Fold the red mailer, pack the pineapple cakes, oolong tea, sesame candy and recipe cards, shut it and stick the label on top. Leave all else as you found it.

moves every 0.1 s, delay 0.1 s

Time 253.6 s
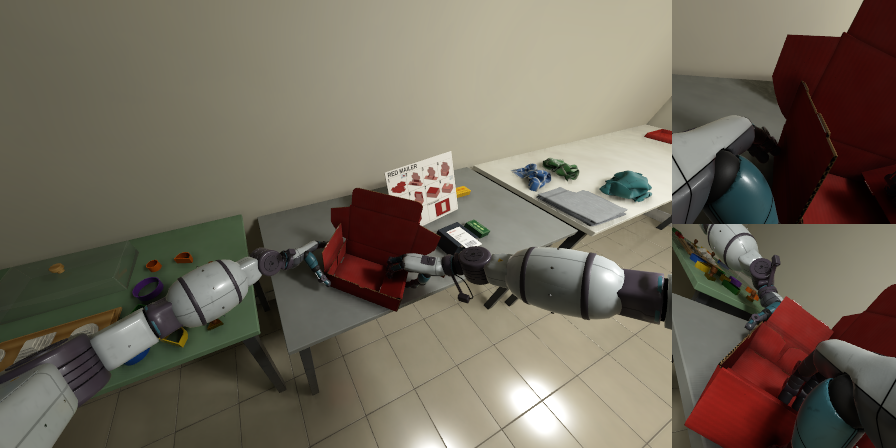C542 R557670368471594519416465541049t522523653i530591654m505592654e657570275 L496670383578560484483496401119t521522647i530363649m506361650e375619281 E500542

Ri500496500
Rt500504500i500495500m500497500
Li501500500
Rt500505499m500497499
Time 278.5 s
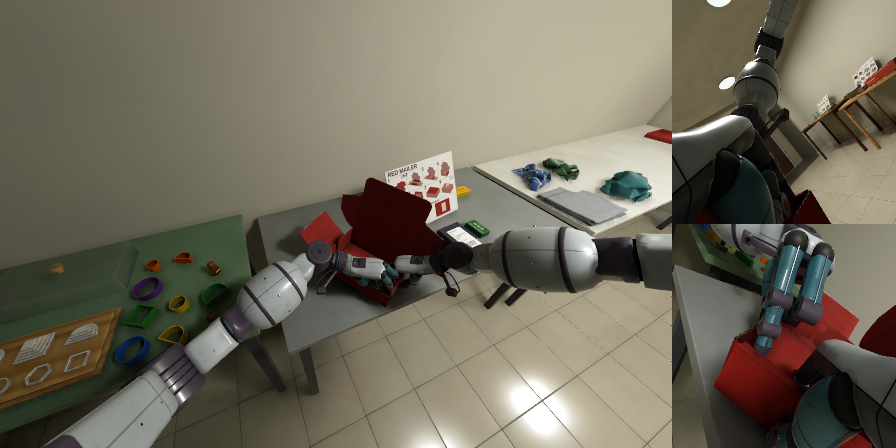C542 R557676368489599510411485544004t525543654i531568653m509566647e650556292 L544660354566575498426565518000t529445600i526440654m508446593e412640283 E500542

L499492498
R501500501 L498481498500499501500
R501500501500499500500 L495472498500498501500i500501500
R501500502500497500500 L490470497499497500500i500499500
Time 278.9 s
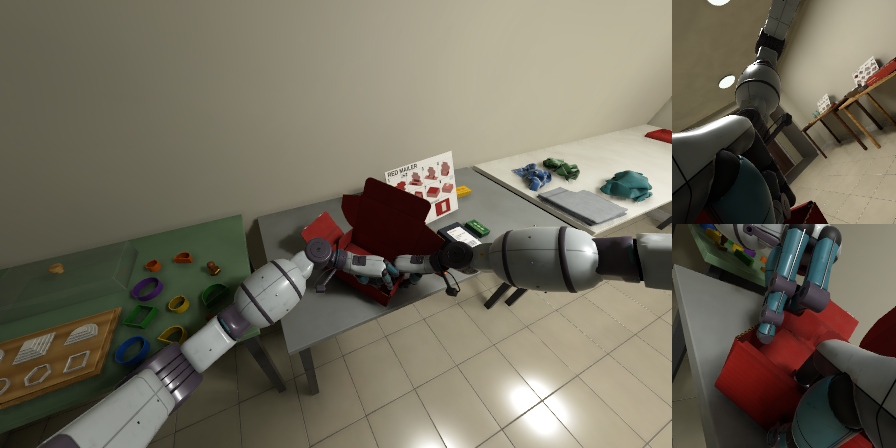C542 R557676368489599510411485544004t525543654i531568653m509566647e650555292 L543655353565576499425564517000t529446600i526443653m508446593e410639284 E500542

R502500504500495499500 L485471497499496500500i500498501
R504500506500493499500 L479475498499495500500e473490496
R505499508500491499500 L473479500499493500500
R507501509500490499500 L466485500498493501500
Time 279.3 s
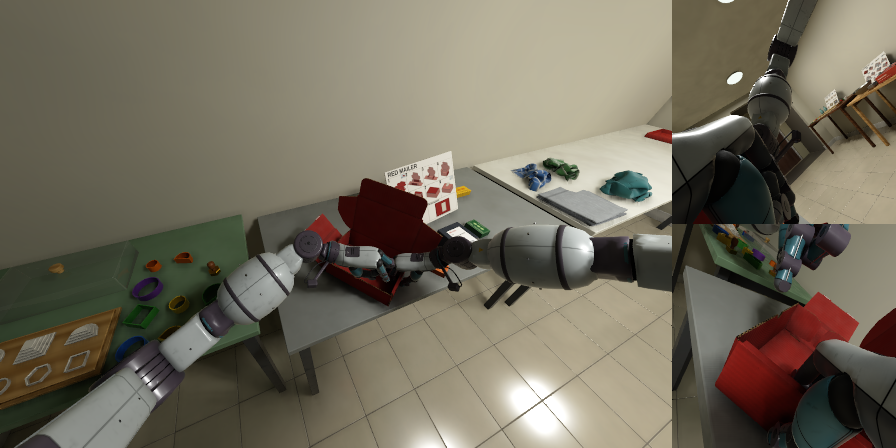C542 R558676370490599509408487537004t525543654i531568653m509566647e649558292 L536643352565576502424564512000t529446600i526441654m508446593e402635284 E500542

R506501509500490499500 L462491501498492501500
R506501509500490499500 L459494502498492500500
R506500510499490499500 L459496503498491500500
R506500510500490499500 L460495504499491500500
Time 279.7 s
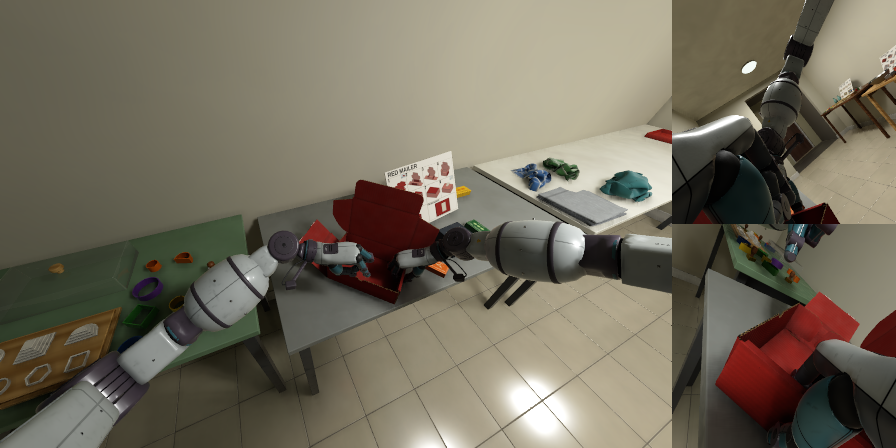C542 R561676374490599507403489523004t525543654i531568653m509566647e648562292 L520640353563577508423563501000t529446600i526441654m508446593e388632277 E500542

R506500510500490498500 L461495503499491501500e469487480
R507501509500489498500 L461496501498492501500
R507499510500489498500 L461497502498492501500
R506501509499490499500 L462499503498492501500
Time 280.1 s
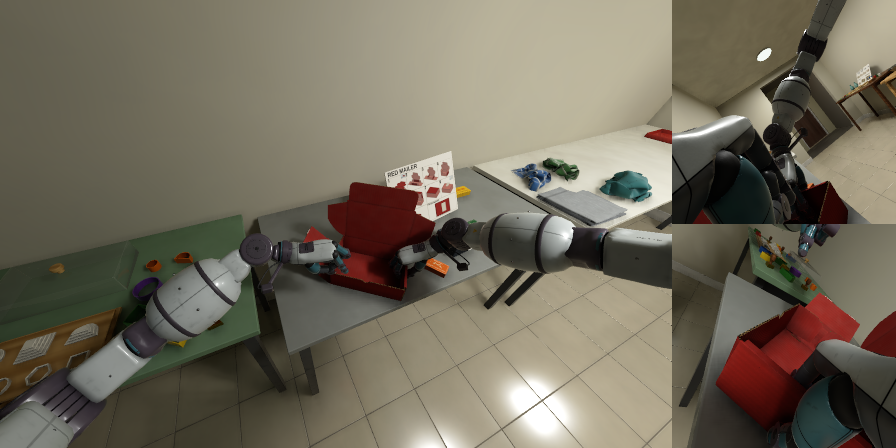C542 R564676379492600505401492506004t525543654i531568653m509566647e644565297 L502638355560578515422562489000t529446600i526441654m508446593e373626266 E500542

R506500510499490499500 L463501506499492501500
R506500510499490498500 L465502508499492500500e479488483
R506501509500489498500 L467505509499492500500
R506501509500489498500 L467506511499493501500
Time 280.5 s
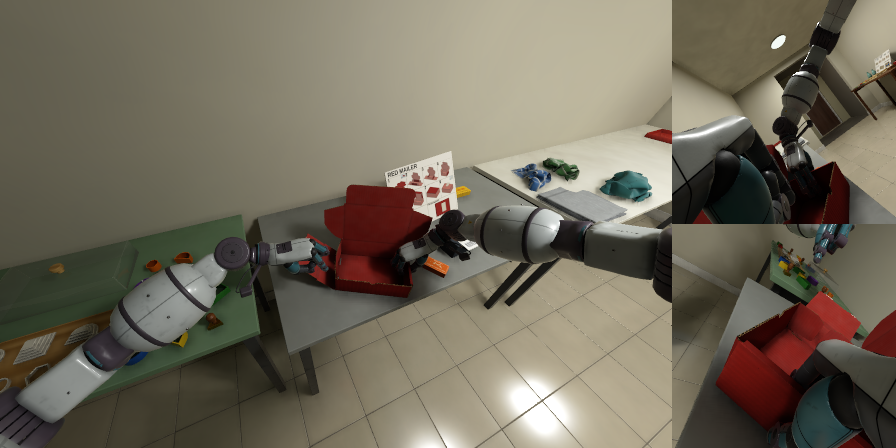C542 R566676382493600502400494494004t525543654i531569653m508565647e640566301 L489638357558579519424561480000t529446600i526441654m508446593e366622260 E500542

R506500509499490498500 L467507511498493501500
R506501510499490498500 L468506511498493501500
R505501509500491499500 L468507511499493501500
R504501507500492499500 L468506511499493501500
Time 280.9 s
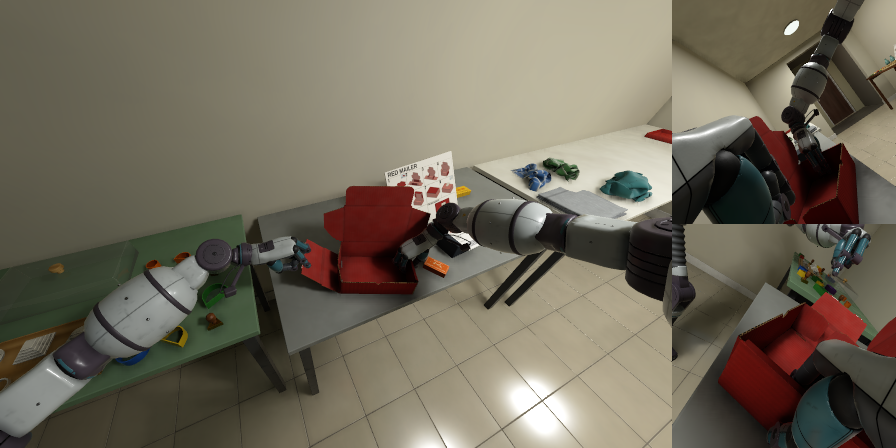C542 R569676385495600501402495479003t525543654i531569654m508565647e635567306 L475640362555580523425560471000t529446600i526441654m508446593e360618254 E500542

R503501505500494499500 L468507510499493501500
R502501503500496499500 L471506510499493501500e489490490
L482505506
L493501503
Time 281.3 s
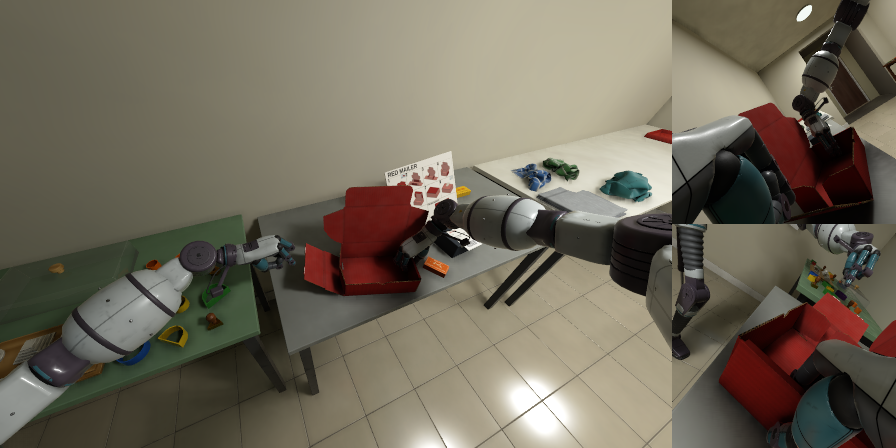C542 R570677387496600501404496472003t525543654i531569654m508565646e631568309 L462643366552581527428558463000t529446600i526441654m508446593e356616250 E500542

hold
hold
hold
hold
Lt500499503i499495501m500500501
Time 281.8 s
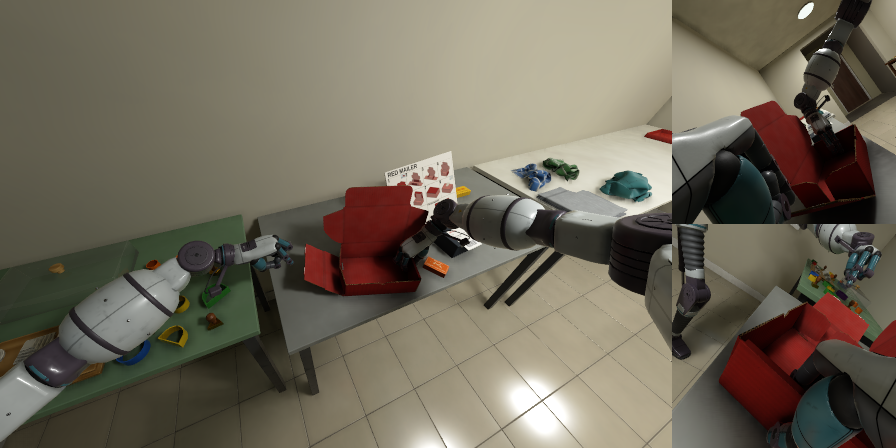C542 R570677387496600501404497472003t525543654i531569654m508565646e631568309 L462643367552581527428558463000t529446600i526441654m508446593e355615249 E500542

Lt499503524i498478505m500498516
Lt496525548i499454505m498481543
Lt492554549i502443501m497444557
Lt494559529i505451495m498430543
Lt497544506i505471494m500444518
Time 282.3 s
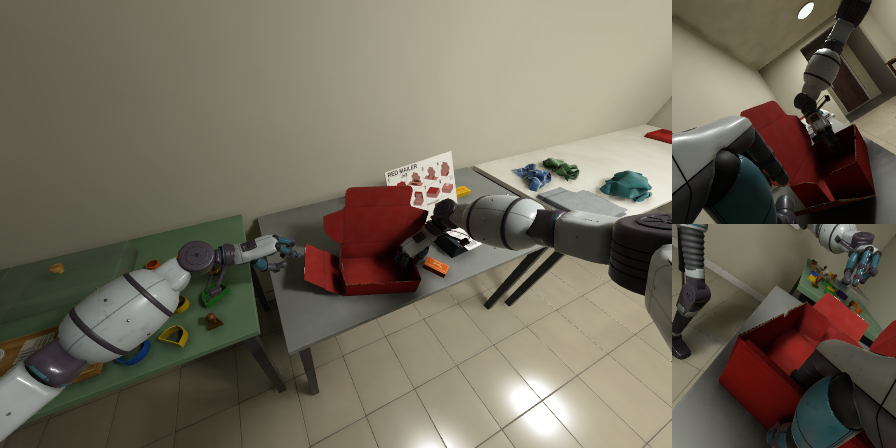C542 R570677387496600501404497472003t525543654i531569654m508565646e631568309 L462643367552581527428558463059t523480652i526390658m505413647e355615249 E500542

Lt499522498m501473502
Li501492498m500490499
hold
Lt500501500
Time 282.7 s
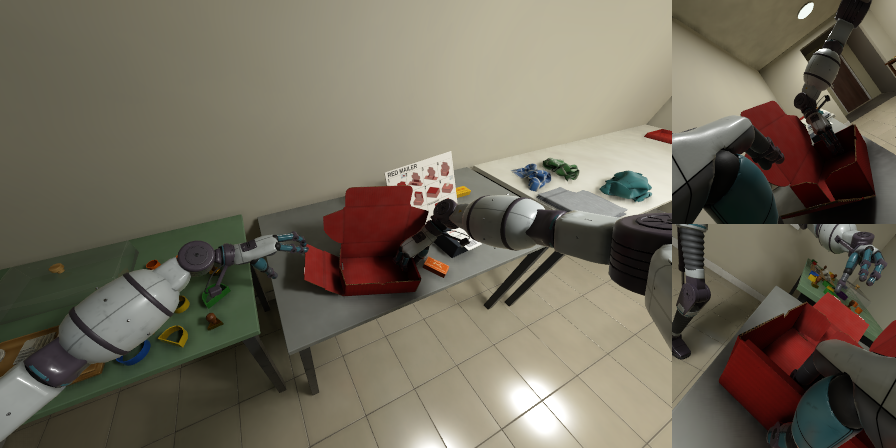C542 R570677387496600501404497472003t525543654i531569654m508565646e631568309 L462643367552581527428558463119t521513652i530373654m506371654e355615249 E500542

hold
Li500502501m500501500
L497506505500501500500t500497501i500507501m500505500
L491515511500504500500t500493501i500510501m500508500
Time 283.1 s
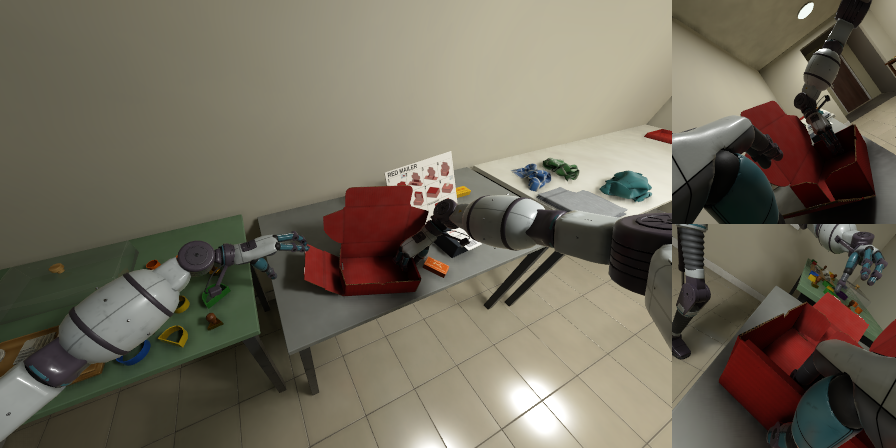C542 R570677387496600501404497472003t525543654i531569654m508565646e631568309 L462643367552581527428558463119t521514652i530371654m506370654e355615249 E500542

L489523515500506500500t500490501i500510500m500510500
L490525516500506500500t500489500m500511500
L494527513500505500500t500490500i500506499m500511500
R500501500500500500500 L497528510t500490500i500507500m500511500
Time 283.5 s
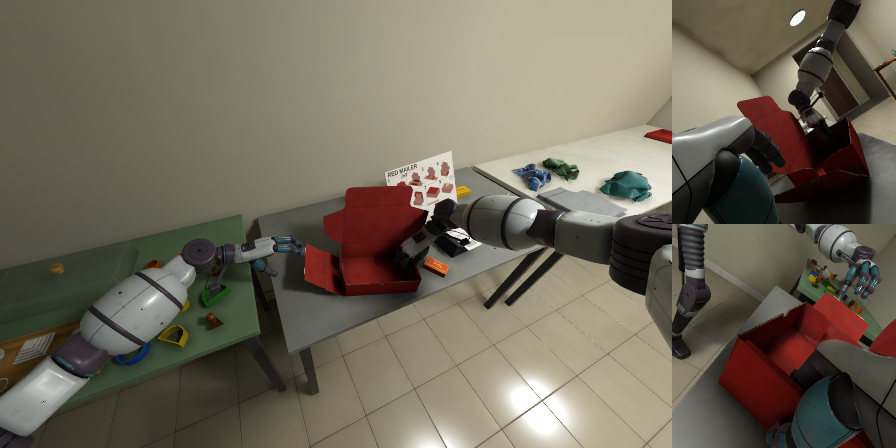C542 R570677387496600501404497472003t525543654i531569654m508565646e631568309 L458652372554581523425559469098t521502653i530384655m506383654e361620252 E500542

L501527507500501501500t500489500i500510500m500511500
L504523504t500489500i500511500m500511500e509507505
L508516503t500488500i500511500m500510500
L511509503t500496500i500502500m500501500
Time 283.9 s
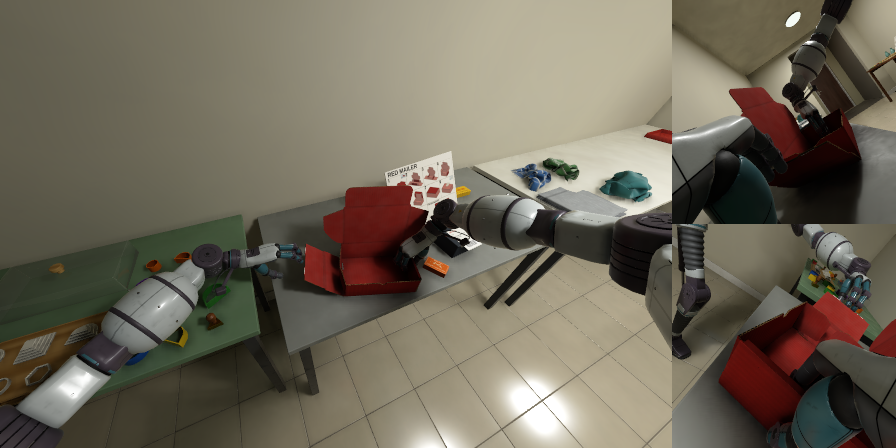C542 R570677387497600500404497472003t525543654i531569654m508565646e631568309 L459663375554581522425559470073t521489653i529396655m506396654e367626255 E500542

L515502503500500500500t501487500i500507500m500504500
L517498502t500501500i500502500m500502500
L518496501t500501500i500501500m500500501
L519496501t500492499i500507499m500504500
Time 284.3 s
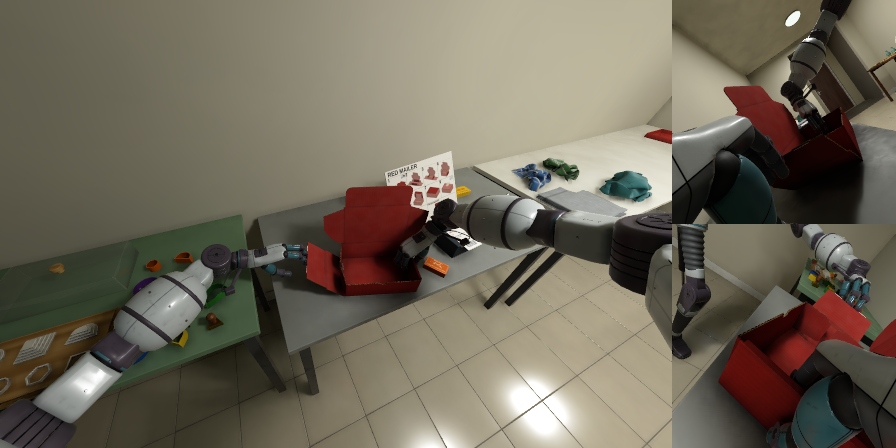C542 R570677387497600501404497472003t525543654i531569653m508564646e631568309 L465662376555581523425559470061t522483653i529402655m506400654e370628258 E500542

L521498501t500499500i501500500m500501500
R500500501 L519495503m500502500
L518492503e502497510
L518492503t500503500
